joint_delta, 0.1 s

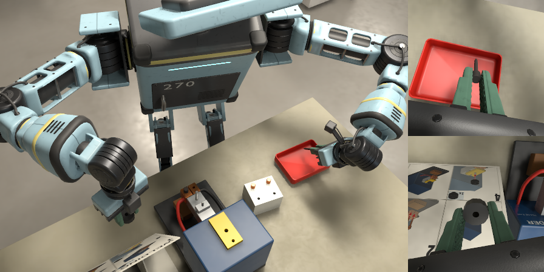R joints 130 44 -92 97 -78 98 -163, 513 -240 251, 0 -1 -100, -58 81 -1, 33. L joints 116 66 -110 108 -60 97 -126, 321 335 87, -65 -17 -74, -26 97 1, 12. Torso joints 428. Base. Camera 966 -173 1091, -60 14 -79, 21 98 2

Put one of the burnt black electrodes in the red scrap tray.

R506500503500502504501491 L510490465493495473487496 T497
